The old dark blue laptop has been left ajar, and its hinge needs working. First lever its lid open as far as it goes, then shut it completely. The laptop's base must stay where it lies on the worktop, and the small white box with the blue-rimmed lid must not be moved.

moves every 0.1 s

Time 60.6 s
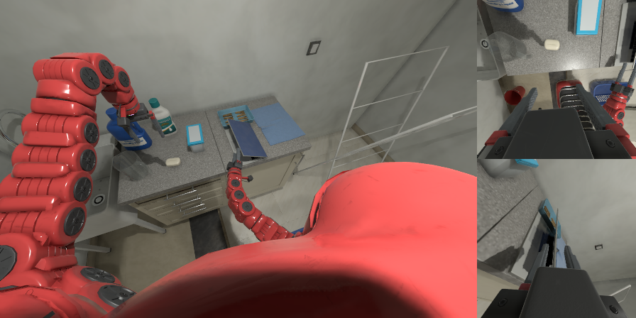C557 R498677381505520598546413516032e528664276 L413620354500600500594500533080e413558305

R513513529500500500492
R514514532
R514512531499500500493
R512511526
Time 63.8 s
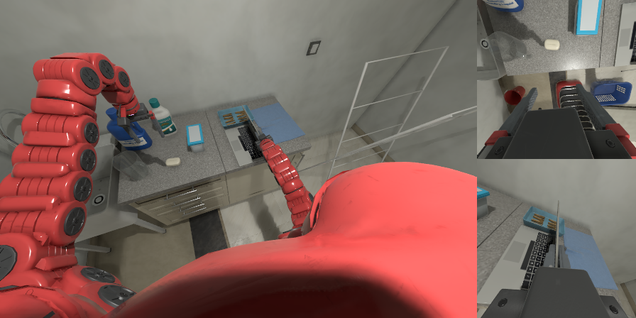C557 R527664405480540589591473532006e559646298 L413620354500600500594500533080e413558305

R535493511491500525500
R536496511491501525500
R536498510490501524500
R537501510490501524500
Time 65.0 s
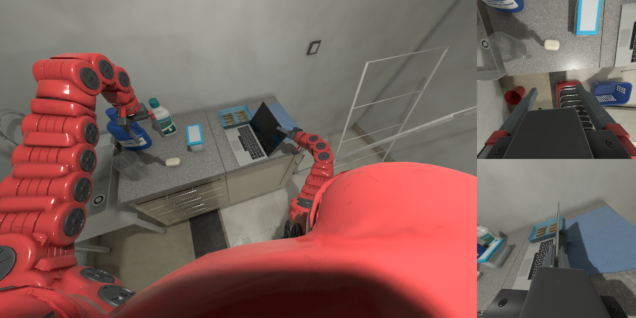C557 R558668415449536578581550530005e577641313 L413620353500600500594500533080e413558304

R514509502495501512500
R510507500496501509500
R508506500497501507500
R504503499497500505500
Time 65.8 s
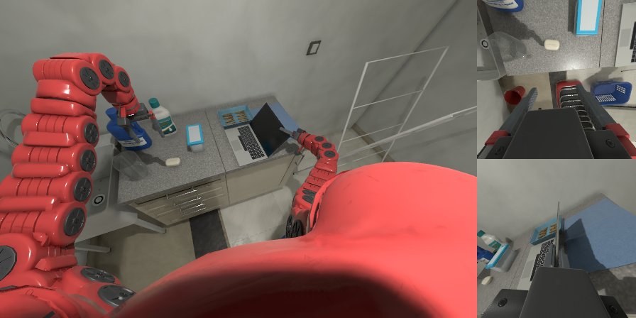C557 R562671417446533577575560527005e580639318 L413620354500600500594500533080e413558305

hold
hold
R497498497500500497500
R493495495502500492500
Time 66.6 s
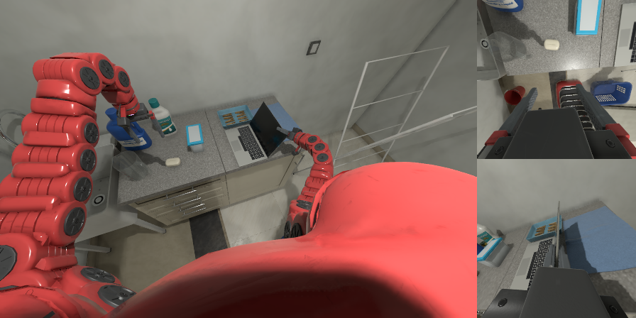C557 R556667414453538580585543530005e577642311 L413620353500600499594500533080e413558305

R467486489508500475500
R466489490508500475500
R465492490508500475500e488491484 L500499499
R465495490508500475500e489489486
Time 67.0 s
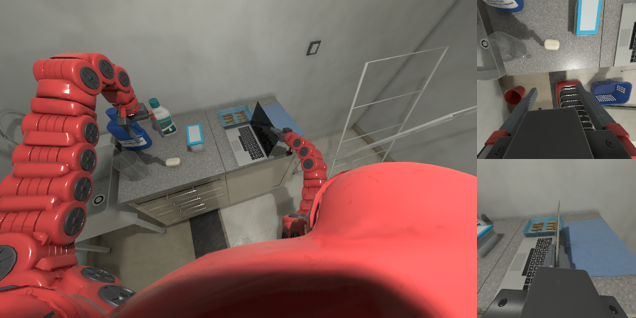C557 R546663410464542584593516532005e573642304 L413620354500600500594500533080e413558305

R464497490508499475500
R463500490508499475500
R463503490508499475500
R464506490508498475500
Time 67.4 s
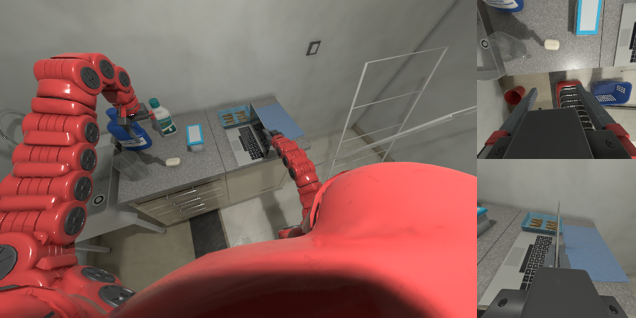C557 R535662406476542588594488532005e569639300 L413621354500600500594500533080e413558306

R464509491508498475500
R465511491508498476500
R465514491508498477500
R467515490508498477526
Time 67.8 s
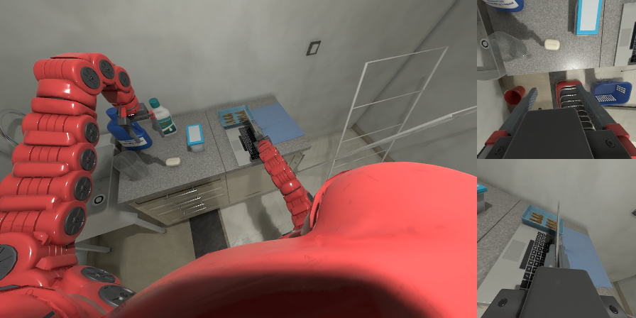C557 R524665403487539591588461529005e558645297 L413621354500600500594500533080e413558306

R468518490508498477500
R467521490507497479500
R468522488506499482500
R468524487503500487500
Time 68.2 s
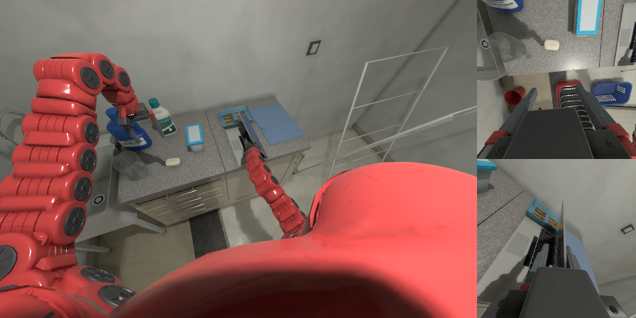C557 R513672400494534594576440526032e545653293 L413620354500600500594500533080e413558305

R470524487498501496500
R472523488493503505500
R476521490488504512500
R478521491485505515500
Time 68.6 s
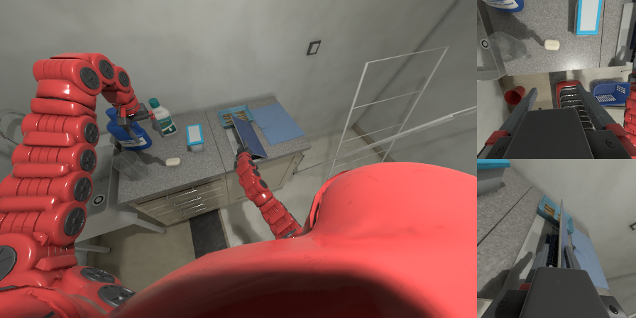C557 R505680396496541591579446528032e536657291 L413621354500600500594500533080e413558305

R480521492484505517500
R482521493483505517500
R484523494482505517500
R485526494481504515500
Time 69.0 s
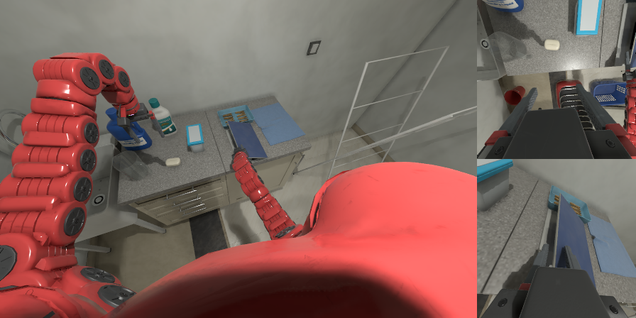C557 R499688394492556582589467531031e530656294 L413621354500600500594500533080e413558305

R487527494483503512500
R489528494486502509500
R493525496490502504500
R495521497494501501500
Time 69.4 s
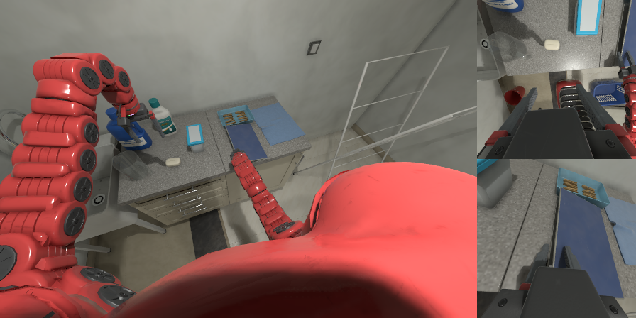C557 R496697393488567573593481532031e527655298 L413621354500600500594500533080e413558305

R497516497497501499500
R499512497498500498500
R500508498499500498500
R500505499
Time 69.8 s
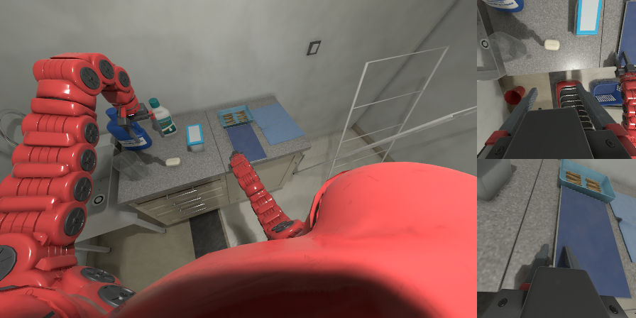C557 R495701393490569572592480533031e525656299 L413621354500600500594500533080e413558305

R500504500500500499500
R500503500500500499500
R500503500
R500503499500500499500
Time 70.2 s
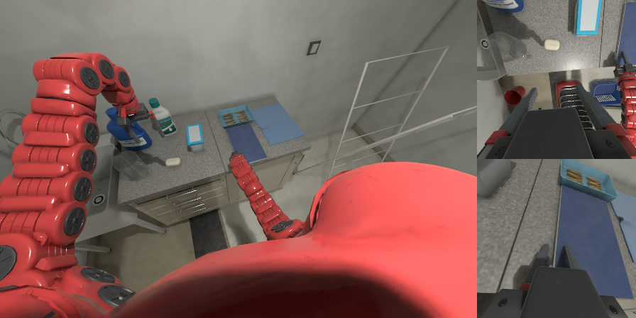C557 R495703393491569572592479533031e524656299 L413621354500600500594500533080e413558305

R500503499
hold
R501503499
R501503499500500500500
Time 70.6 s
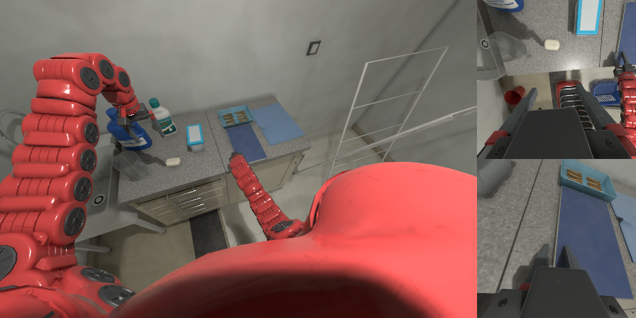C557 R495703393491569572592478533032e524657299 L413621354500600500594500533080e413558305

hold
hold
hold
R500495499499500500540
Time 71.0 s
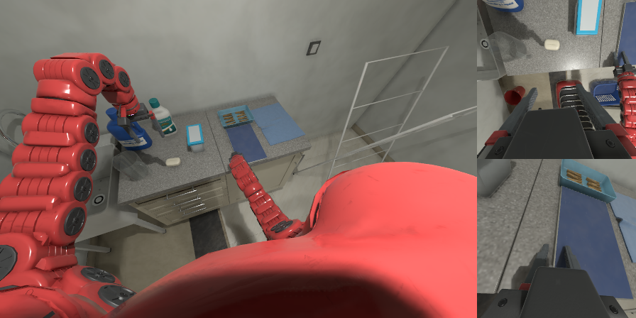C557 R495703393491568573592477533032e524657299 L413621354500600500594500533080e413558305

R500487498499500500540
R500475497500500500540
R501466494500500500528
R502459489
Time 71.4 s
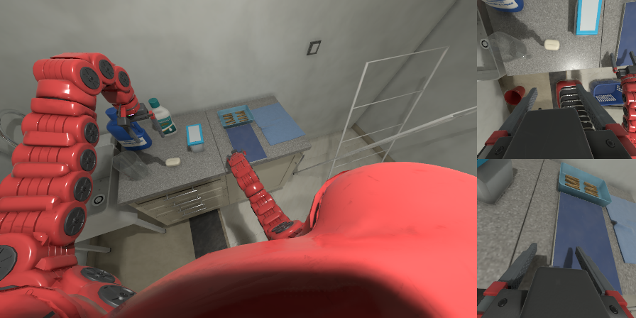C557 R495696391491569572592477533079e525655298 L413621354500600500594500533080e413558305

R503455485
R503456483
R503460483
R503468485
